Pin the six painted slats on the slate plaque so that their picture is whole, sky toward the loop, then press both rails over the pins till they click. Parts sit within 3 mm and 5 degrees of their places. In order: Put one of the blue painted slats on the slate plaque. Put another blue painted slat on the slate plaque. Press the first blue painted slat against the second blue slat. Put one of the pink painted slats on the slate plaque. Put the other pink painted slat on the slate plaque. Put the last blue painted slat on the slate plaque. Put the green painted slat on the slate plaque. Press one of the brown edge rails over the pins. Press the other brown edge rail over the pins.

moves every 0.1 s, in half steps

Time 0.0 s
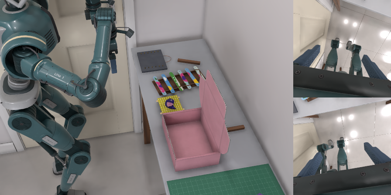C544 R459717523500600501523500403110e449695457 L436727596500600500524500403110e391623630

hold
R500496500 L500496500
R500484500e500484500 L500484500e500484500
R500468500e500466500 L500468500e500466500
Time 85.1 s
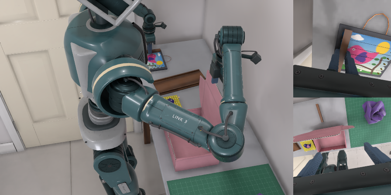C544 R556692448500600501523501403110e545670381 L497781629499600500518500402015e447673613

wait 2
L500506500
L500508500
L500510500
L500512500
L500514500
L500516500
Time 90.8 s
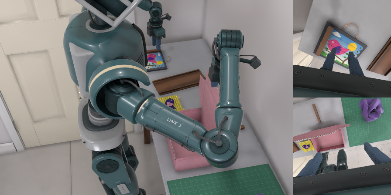C544 R554692443500600501519501402110e541670376 L507764615500600501546501411032e444668612

B499499483
B499499483
B499499484
B499499484
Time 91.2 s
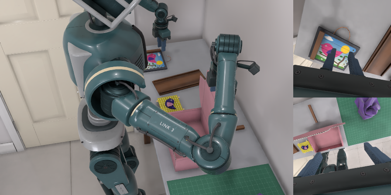C544 R552692437500600501514501401110e535670372 L513764612500600501542501409032e451668612

B498499485
B498499486
B499499487
B500499488
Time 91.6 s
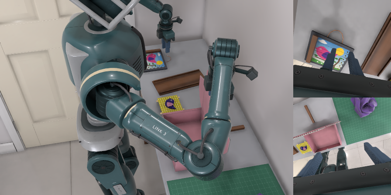C544 R549692432500600501509501400110e530670368 L519764609500600501538501407032e456668611

B500499490
B499499493
B499500496
hold
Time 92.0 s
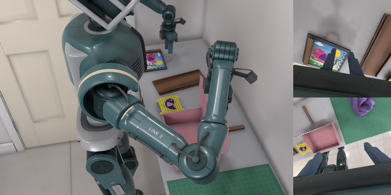C544 R548692430500600501507501400110e527670366 L522764607500600501536501407032e459668611

hold
hold
hold
hold
hold
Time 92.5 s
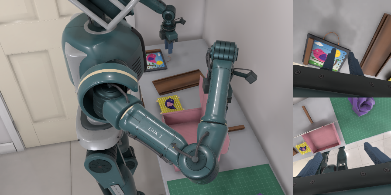C544 R548692430500600501507500400110e527670366 L522764607500600501536501407032e459668611

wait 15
B500500499
B497500491
B490500475
B484500458
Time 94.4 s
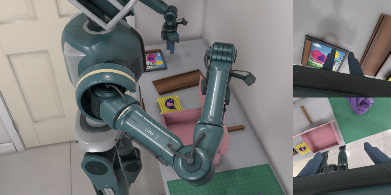C544 R545692427500600500504500400110e522670363 L525765605500600501533501405032e462668611

B479501445
B477501440
B478501443
B483501454
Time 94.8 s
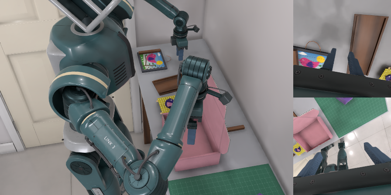C544 R525692412501600500487501401110e492670353 L536764591500600501516501401032e475668607

B489500470
B496500486
B499500489
B498499477
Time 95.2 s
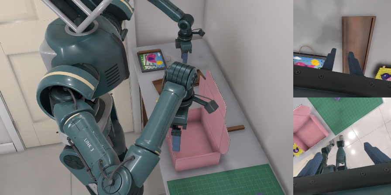C544 R518692407501600500480501402110e481670351 L540764585500600501510501400032e481668606

B495499458
B493499444
B491499435
B491498432
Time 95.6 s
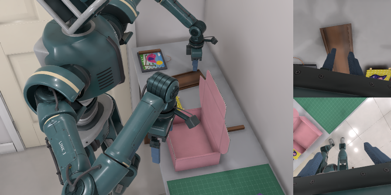C544 R504692396500600500465500406110e458670346 L553764568500600501494501400032e498668598

B491498435
B492499440
B494499451
B496499465
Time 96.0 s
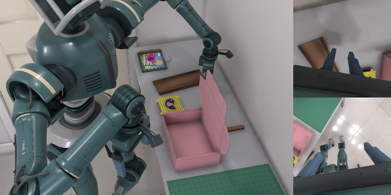C544 R485692386501600500449501414110e431670345 L564764546500600501476501403032e515668585

B498500482
hold
hold
hold
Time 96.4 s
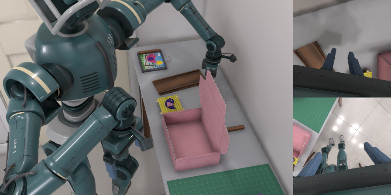C544 R482692385501600500446501416110e426670346 L566764543500600501473501404032e518668583

hold
hold
hold
L502500499
L510500494500496500500
